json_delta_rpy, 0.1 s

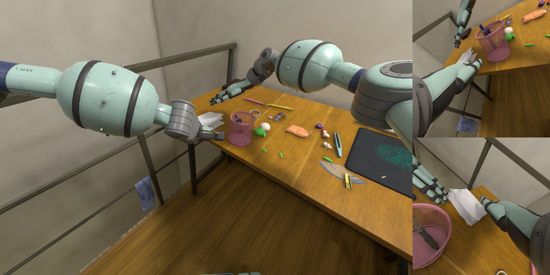R 707 -138 796, -8 0 -100, 50 86 -4, 27, tips 55 104 74, 26 139 102, 4 153 102, -17 141 102. L 510 -16 752, -2 -7 -100, -97 25 0, 29, tips 55 -104 74, 27 -143 97, 5 -153 102, -18 -145 97. Camera 132 -4 1126, 78 -3 -63, -4 -100 0

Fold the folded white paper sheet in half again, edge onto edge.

{"left": {"position": {"x": 4.4, "y": 0.3, "z": -1.0}}}
